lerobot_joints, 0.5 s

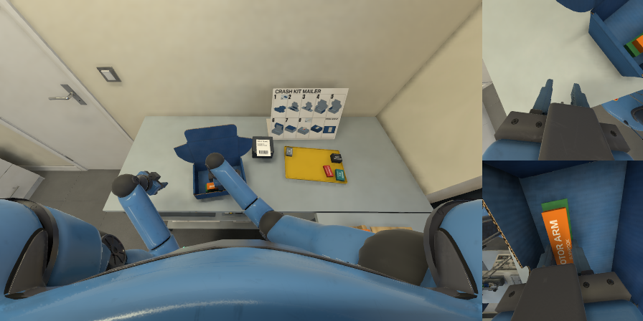R joints -42 20 82 0 -102 -58, 434 104 37, 0 0 -100, 99 17 0, 35. L joints 34 -9 130 15 -97 -69, 407 370 130, 46 0 -89, -57 -77 -30, 38. Torso joints 746. Base. Head 0 58. Camera 99 0 808, 53 0 -85, 0 -100 0
{"right_j1.pos": -42.1, "right_j2.pos": 20.0, "right_j3.pos": 81.6, "right_j4.pos": -0.1, "right_j5.pos": -101.6, "right_j6.pos": -57.6, "right_grip.pos": 37, "left_j1.pos": 34.4, "left_j2.pos": -9.0, "left_j3.pos": 129.9, "left_j4.pos": 15.2, "left_j5.pos": -97.1, "left_j6.pos": -69.2, "left_grip.pos": 41, "t1.pos": 746.3, "forward.pos": 0.0, "left.pos": 0.0, "turn_left.pos": 0.0, "pan.pos": 0.0, "tilt.pos": 58.0}

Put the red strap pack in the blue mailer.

{"right_j1.pos": -42.1, "right_j2.pos": 20.0, "right_j3.pos": 81.4, "right_j4.pos": -0.1, "right_j5.pos": -101.4, "right_j6.pos": -57.6, "right_grip.pos": 51, "left_j1.pos": 34.4, "left_j2.pos": -9.0, "left_j3.pos": 129.9, "left_j4.pos": 15.2, "left_j5.pos": -97.2, "left_j6.pos": -69.2, "left_grip.pos": 41, "t1.pos": 746.3, "forward.pos": 0.1, "left.pos": -0.2, "turn_left.pos": 0.0, "pan.pos": 0.0, "tilt.pos": 58.0}
